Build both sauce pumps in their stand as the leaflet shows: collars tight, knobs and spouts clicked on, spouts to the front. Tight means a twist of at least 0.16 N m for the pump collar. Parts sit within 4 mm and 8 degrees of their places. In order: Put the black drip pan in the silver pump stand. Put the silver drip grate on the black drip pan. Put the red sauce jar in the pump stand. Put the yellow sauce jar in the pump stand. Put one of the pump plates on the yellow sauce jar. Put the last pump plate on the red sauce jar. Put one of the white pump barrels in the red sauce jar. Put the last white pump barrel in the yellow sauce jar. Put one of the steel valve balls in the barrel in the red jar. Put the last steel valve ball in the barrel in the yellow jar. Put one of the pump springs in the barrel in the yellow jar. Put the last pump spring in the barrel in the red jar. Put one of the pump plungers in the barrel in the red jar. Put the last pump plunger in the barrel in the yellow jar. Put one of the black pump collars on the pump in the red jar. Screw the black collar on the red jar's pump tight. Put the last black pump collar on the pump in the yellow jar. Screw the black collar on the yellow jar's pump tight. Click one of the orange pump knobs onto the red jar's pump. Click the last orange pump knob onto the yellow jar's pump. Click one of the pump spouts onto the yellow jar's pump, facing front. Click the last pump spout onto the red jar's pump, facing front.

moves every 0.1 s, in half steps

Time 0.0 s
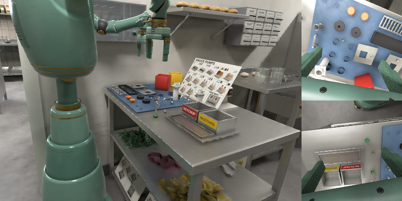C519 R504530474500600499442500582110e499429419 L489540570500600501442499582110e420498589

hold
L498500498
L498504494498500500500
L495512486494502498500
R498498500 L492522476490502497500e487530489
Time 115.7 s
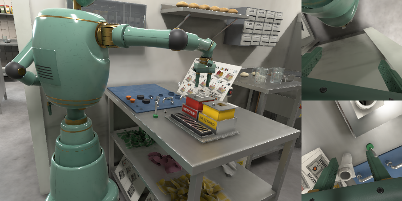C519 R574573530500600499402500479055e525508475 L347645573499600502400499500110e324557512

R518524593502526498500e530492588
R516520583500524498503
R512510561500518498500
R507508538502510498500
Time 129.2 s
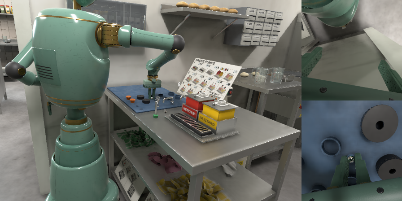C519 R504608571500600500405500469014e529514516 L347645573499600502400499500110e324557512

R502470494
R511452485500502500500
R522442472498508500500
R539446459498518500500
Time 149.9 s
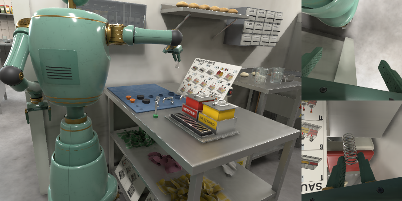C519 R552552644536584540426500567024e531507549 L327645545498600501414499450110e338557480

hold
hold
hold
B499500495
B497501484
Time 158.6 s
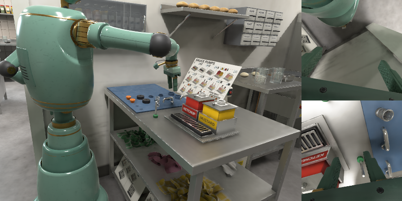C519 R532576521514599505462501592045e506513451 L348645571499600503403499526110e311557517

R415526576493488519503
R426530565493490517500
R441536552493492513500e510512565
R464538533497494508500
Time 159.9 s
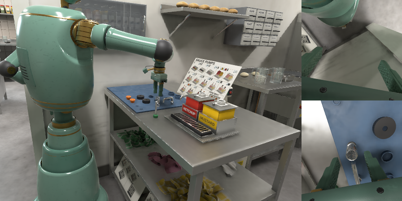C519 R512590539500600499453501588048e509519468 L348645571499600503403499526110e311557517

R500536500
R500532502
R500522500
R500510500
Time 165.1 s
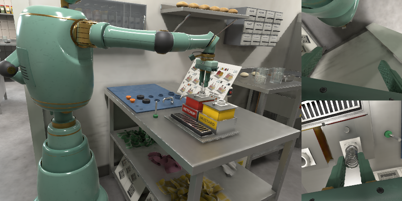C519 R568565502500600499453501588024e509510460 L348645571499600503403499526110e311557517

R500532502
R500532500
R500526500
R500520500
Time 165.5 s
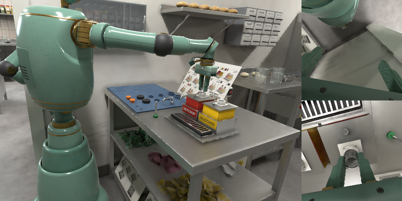C519 R568571502499600499453500588024e509513461 L348645571499600503403499526110e311557517

R500514500
hold
hold
hold
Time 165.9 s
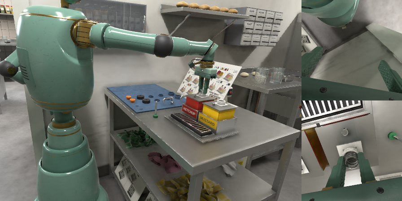C519 R568573502500600499453501588024e509514461 L348645571499600503403499526110e311557517

R498500500500500500514
R498500500500500500510
hold
R500498498
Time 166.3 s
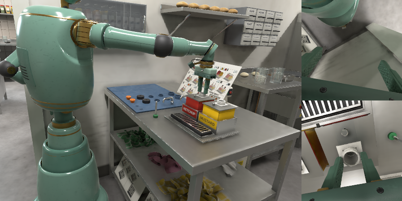C519 R568573502500600499453501588034e509514461 L348645571499600503403499526110e311557517

hold
hold
hold
R498486500
R496472500
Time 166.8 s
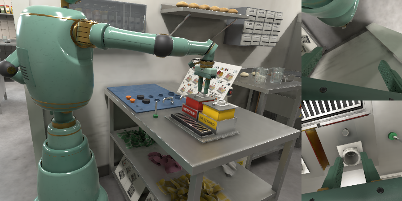C519 R568572502500600499453500588034e509513460 L348645571499600503403499526110e311557517

R480458499
R460454499
R432480499
R410514500500500502500
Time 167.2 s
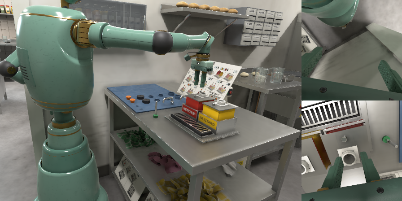C519 R560565502500600499453501588034e507510452 L348645571499600503403499526110e311557517

R398534499
R398536499502500502503
R398536497
R398534497500500502496
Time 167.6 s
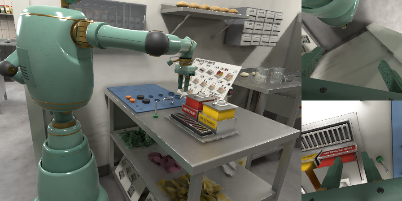C519 R539572501501600500453500588037e502511440 L348645571499600503403499526110e311557517

R398536497
R398538497
R400538499
R410532500
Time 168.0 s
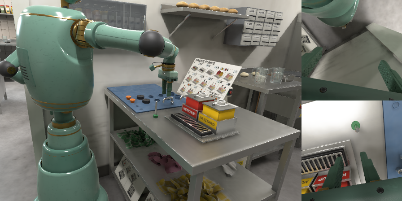C519 R518580501501600500453501588033e497511433 L348645571499600503403499526110e311557517

R434524498
R458516499500500502503
R480506501
R494502500500500502497
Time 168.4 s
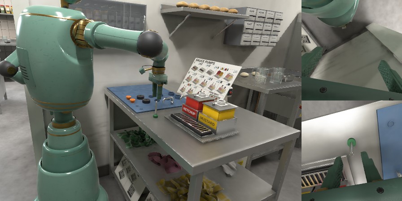C519 R509583501500600500453500588036e496512431 L348645571499600503403499526110e311557517

hold
hold
hold
hold
R500506500
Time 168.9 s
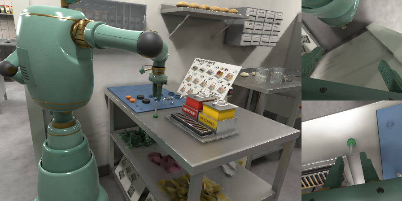C519 R509584501499600500453500588032e496512431 L348645571499600503403499526110e311557517

R500514498
R502526498
R502534500
R500538500
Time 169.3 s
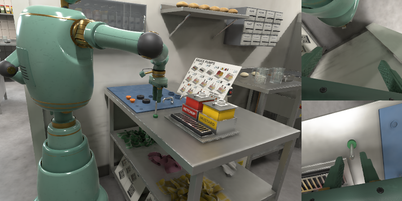C519 R509587500499600500453500588032e497513432 L348645571499600503403499526110e311557517

R498534500
R498524500
R500514500
R500508500
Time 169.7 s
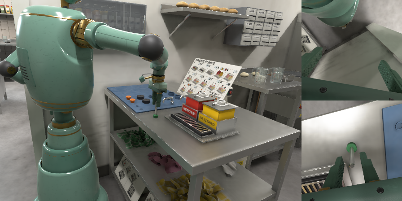C519 R509594501499600500453500588032e497515433 L348645571499600503403499526110e311557517

hold
hold
R498498500500500500468
hold
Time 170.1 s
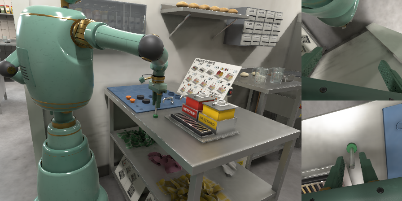C519 R509595500499600500453500588014e497515433 L348645571499600503403499526110e311557517

hold
hold
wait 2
R500484500
R500466500
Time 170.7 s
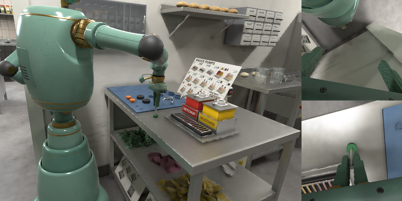C519 R509594501499600500453500588009e497514433 L348645571499600503403499526110e311557517

R506438500
R514416499
R530406498
R548406499
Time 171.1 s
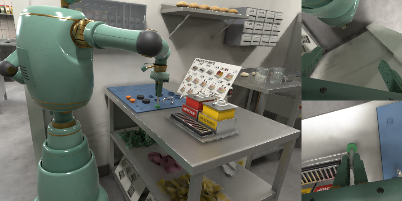C519 R512578500500600500453500588009e496511431 L348645571499600503403499526110e311557517

R570418501
R586432504e520486525
R596446503
R601454505
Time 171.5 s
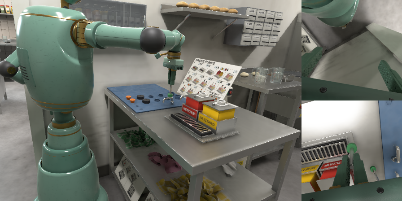C519 R529563501499600500453500588009e499508435 L348645571499600503403499526110e311557517

R600460503
R602462503
R602462501
R602462501
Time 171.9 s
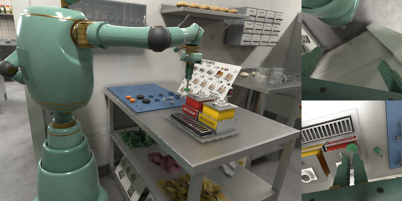C519 R550555501498600500453499588009e505507446 L348645571499600503403499526110e311557517

R598472499498500496500
R586488500
R554508500
R524522498
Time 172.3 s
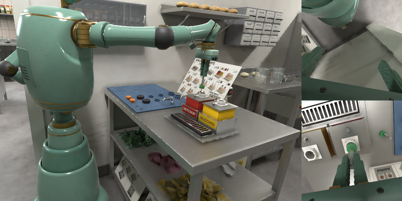C519 R567552501499600499453500588009e509506460 L348645571499600502403499526110e311557517

R506518498
hold
hold
hold
hold
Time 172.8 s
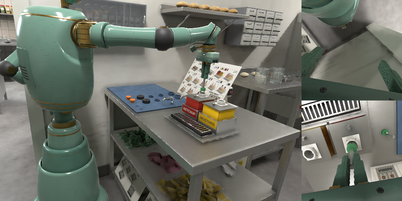C519 R568554501500600499453501588009e509507460 L348645571499600503403499526110e311557517

R500502500
hold
R498500500
hold
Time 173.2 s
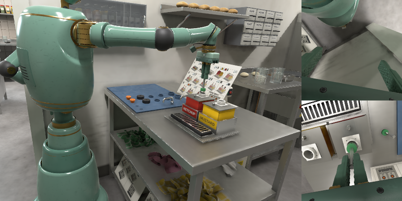C519 R568555501500600499453501588009e509507460 L348645571499600503403499526110e311557517

hold
hold
R500504502
R502510502502500500500
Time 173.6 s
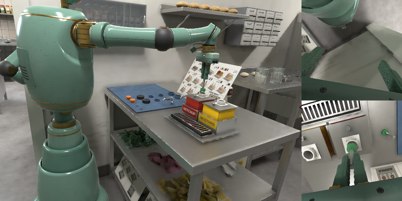C519 R568555501500600499453501588009e509507460 L348645571499600503403499526110e311557517

R500514502
R500514500
R498512500
R498510500
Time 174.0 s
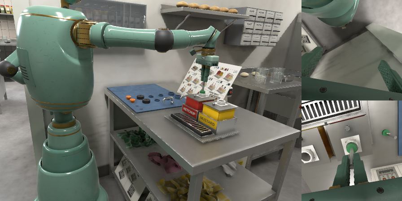C519 R568558501500600500453500588009e509509460 L348645571499600503403499526110e311557517

R498506500
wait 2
R500498500
hold
R500504500
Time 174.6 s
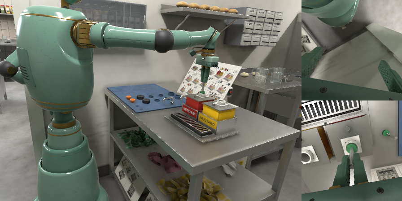C519 R568559502500600500453500588009e509509460 L348645571499600503403499526110e311557517

R500512502
R500522500
R498526500
R498522498
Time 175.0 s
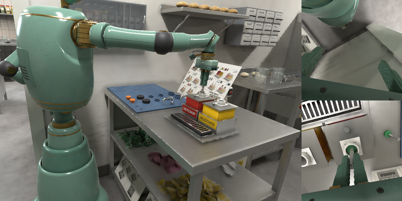C519 R568564502500600500453500588009e509511460 L348645571499600503403499526110e311557517

R500512500
R500506500
hold
hold
hold
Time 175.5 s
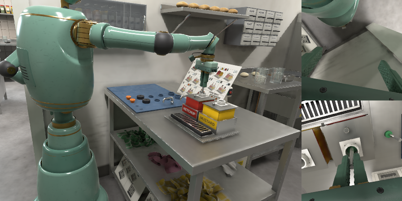C519 R568565502500600500453500588009e509511460 L348645571499600503403499526110e311557517

R500498500500500500515
R500498500500500500511
hold
hold
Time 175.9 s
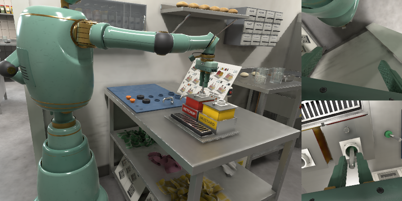C519 R568565502500600500453500588020e509511460 L348645571499600503403499526110e311557517

hold
hold
R500488500
R500474500
R498454502
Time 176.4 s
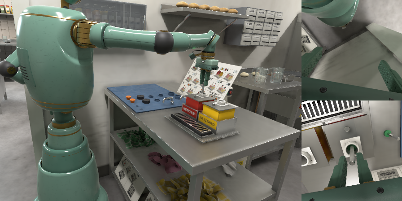C519 R568562502500600500453500588020e509510460 L348645571499600503403499526110e311557517

R490440507500500500506
R470448526500502500500
R449468546500504500505
R442490554
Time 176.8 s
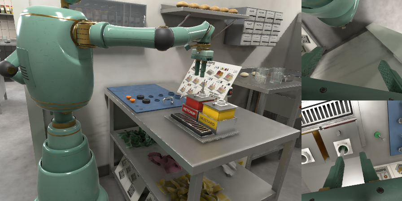C519 R561553508501600500454500589031e509507459 L348645571499600503403499526110e311557517

R445502550500504502500
R458506537
R474504524
R487502511
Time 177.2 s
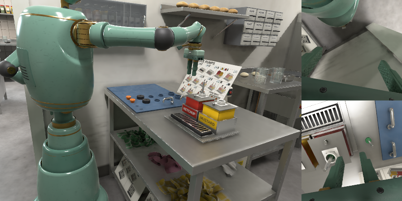C519 R553554515500600500456500590031e509507459 L348645571499600503403499526110e311557517

R496502502500500500504
hold
R500500500500500500497
hold
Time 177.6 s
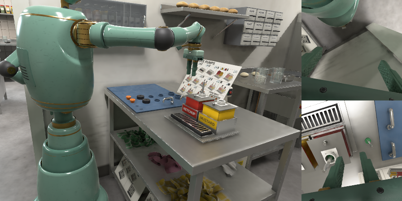C519 R553554515500600500456500590032e509507459 L348645571499600503403499526110e311557517

hold
hold
B502497502
B508488508
B517478515
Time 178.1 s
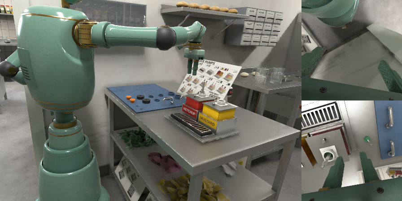C519 R556553517500600500454500589032e512507459 L351646570500600502403499524110e313557516

B523470521
B525467523
B522471521
B515481514
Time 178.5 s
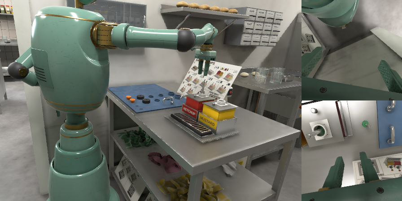C519 R571554525499600500449500586032e530507465 L363645566499600502402498519110e328557510

hold
hold
hold
hold
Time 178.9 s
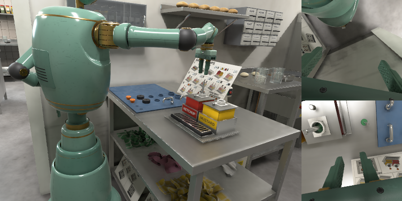C519 R572553526500600500448500586032e533507466 L364645565499600502402499518110e331557509

hold
hold
hold
R490508505
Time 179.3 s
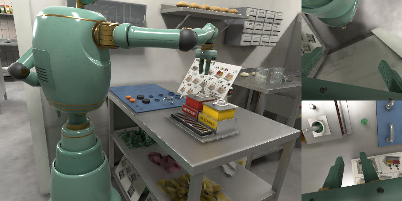C519 R572554526500600500449500586032e533507466 L364645565499600502402499518110e331557509

R483520509500502500500
R465538518500504500500
R448554526500504500500
R440568528500504500500
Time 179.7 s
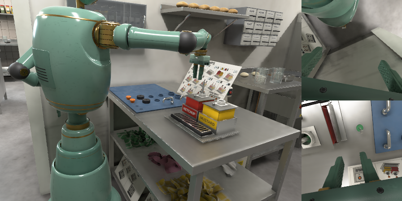C519 R566561530500600499450500587032e533510466 L364645565499600502402499518110e331557509

R444576528500506500500
R457582523
R473582516
R487564509
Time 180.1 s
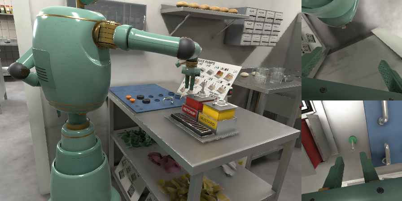C519 R556580535500600499453501588032e533516467 L364645565499600502402499518110e331557509

R494540502
R498516500
R500504500
hold
hold
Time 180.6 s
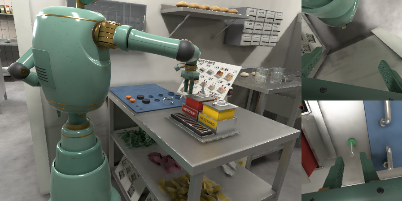C519 R556584535500600499453500588032e532518468 L364645565499600502402499518110e331557509

hold
hold
R500498500
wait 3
R500504500
R498512500
R498526500
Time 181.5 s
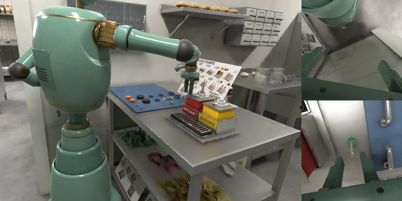C519 R556585535500600499453500588032e532519468 L364645565499600502402499518110e331557509

R498536500
R500538500
R500534500
R498524502
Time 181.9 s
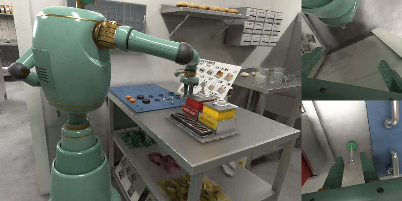C519 R556592535500600499453501588032e532522469 L364645565499600502402499518110e331557509

R498514500500500500500
R500506500
hold
hold
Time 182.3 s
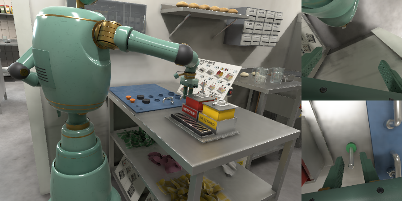C519 R556594535500600499453501588032e532523469 L364645565499600502402499518110e331557509

R500498500500500500468
hold
hold
hold
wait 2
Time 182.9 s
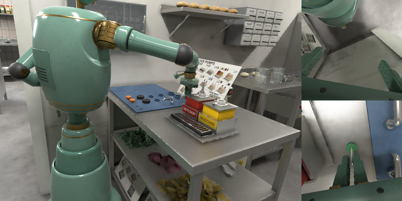C519 R556594535500600499453501588008e532523469 L364645565499600502402499518110e331557509

R498486500
R500468498
R502442498
R502420496
